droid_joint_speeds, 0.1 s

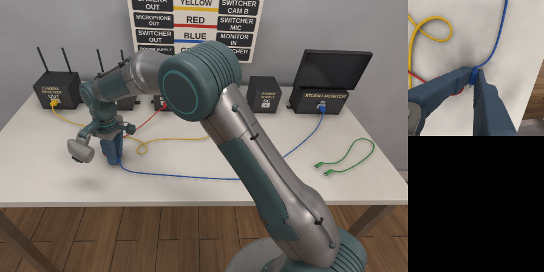R joints -70 43 80 5 59 -26, 226 605 13, -9 -1 -100, -99 -6 9, 11. Torso joints 34. Base. Camera -204 184 637, 71 19 -68, 31 -95 5

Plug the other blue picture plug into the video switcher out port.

[0.00, -0.08, -0.02, -0.01, 0.10, 0.01, 1.00, 0.000, 0.000, 0.000, 0.00]
